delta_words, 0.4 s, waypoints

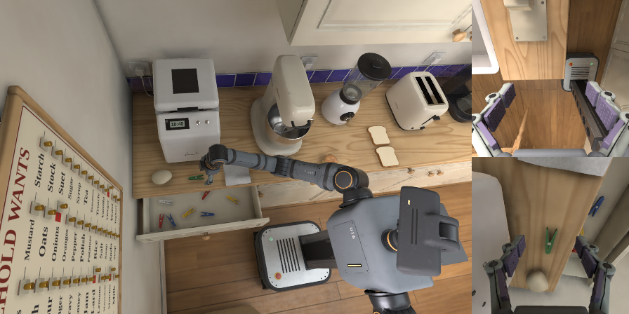R -11 1101 383, -21 98 1, 28 7 -96, 80. L 265 938 -315, 0 100 0, -15 0 99, 106. Camera 2055, 11 91 39, 99 -12 0

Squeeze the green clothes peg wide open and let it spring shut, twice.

R right 2 up 1 away 1 tipnear 4 cw 6 L right 0 tipaway 0
